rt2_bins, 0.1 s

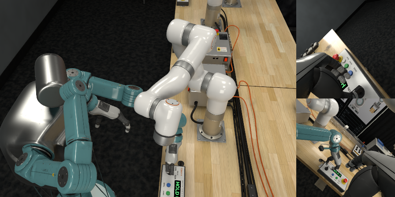R 337 -81 1279, 0 0 -100, 100 0 0, 96, tips 15 -12 123, 21 106 124, 4 106 125. L 564 -67 1004, 0 0 -100, 0 100 0, 33, tips 15 -23 124, 21 -70 126, 4 -71 125. Camera 568 -720 2088, -10 70 -71, 99 11 -2

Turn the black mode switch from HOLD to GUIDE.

0 128 128 128 128 128 128 0 128 128 128 128 128 128 128 128 128 127 128 124 128 128 128 201 129 121 126 128 132 127 128 131 127
